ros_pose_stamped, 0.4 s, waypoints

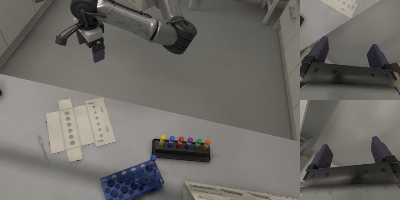R 507 -54 304, 1 6 -100, -2 -100 -6, 94. L 508 374 321, 0 0 -100, -8 -100 0, 94. Base. Camera 818 959 937, -43 -39 -81, -75 66 8
right_pose: {position: {x: 0.5072, y: -0.0538, z: 0.3041}, orientation: {x: -0.999, y: 0.008, z: -0.007, w: 0.031}}
right_gripper: {position: 0.0940}
left_pose: {position: {x: 0.5077, y: 0.3740, z: 0.3215}, orientation: {x: -0.999, y: 0.039, z: 0.000, w: 0.001}}
left_gripper: {position: 0.0940}
base: {forward: 0.0000, left: 0.0000, turn_left: 0.000}

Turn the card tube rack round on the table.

right_pose: {position: {x: 0.4994, y: 0.0198, z: 0.2249}, orientation: {x: -0.972, y: 0.048, z: -0.047, w: 0.226}}
right_gripper: {position: 0.0399}
left_pose: {position: {x: 0.5104, y: 0.3671, z: 0.2564}, orientation: {x: -0.960, y: 0.281, z: -0.001, w: 0.000}}
